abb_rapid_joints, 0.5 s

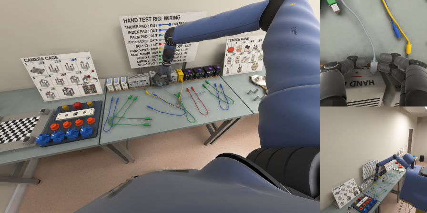R joints 106 37 -118 99 -60 16 59, 790 -167 32, -3 20 -98, -7 98 21, 26, tips 0 -25 159, 15 23 160, -15 23 160. Torso joints 608. Base. Head -12 52. Camera 130 -21 616, 60 -12 -79, -21 -98 0
MoveAbsJ [106.0,36.7,-118.3,99.4,-59.9,16.4,59.0], vmax, fine, tool0;
g_MoveTo 25.6;
Set_thumb [0.0,-25.0,158.9];
Set_index [15.2,23.0,160.0];
Set_middle [-15.2,23.1,159.8];
Set_torso [607.8];
Set_base [0.0,0.0,0.0];
Set_head [-11.9,52.0];

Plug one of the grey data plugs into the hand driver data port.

MoveAbsJ [108.1,29.9,-121.5,99.3,-65.9,11.9,61.8], vmax, fine, tool0;
Set_index [15.2,23.2,160.8];
Set_middle [-15.2,23.2,159.7];
Set_torso [610.9];
